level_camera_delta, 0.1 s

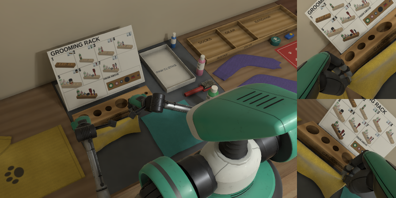R -30 1151 859, -9 100 4, -59 -9 80, 0, tips 17 50 120, 21 59 127, 2 54 125, -12 49 122, -28 52 109. L -216 1150 755, 0 100 9, 37 9 -93, 0, tips 16 -47 121, 22 -58 125, 3 -55 124, -12 -50 122, -28 -52 109. Base. Camera 1272, 2 77 63, 100 -3 0

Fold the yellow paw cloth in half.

R508510488503500502500t505529480i499472487m502488494r500500500l500500500 L508511488503500502500t505468479i497524489m502511495r500500500l500500500 B500500500
